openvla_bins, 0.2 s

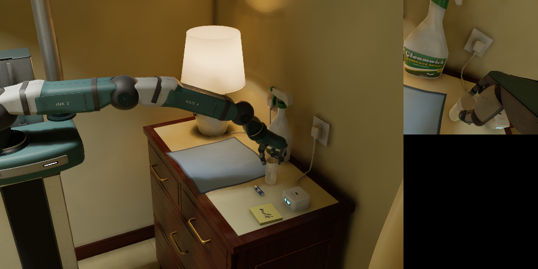R 237 89 1406, 1 79 61, 100 -1 -1, 22, tips 13 21 124, 15 71 125, 7 45 63. Camera 828, -1 -88 -47

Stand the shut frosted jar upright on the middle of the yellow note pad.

128 128 128 128 128 128 18 129 128 128 128 128 128 128 128 128
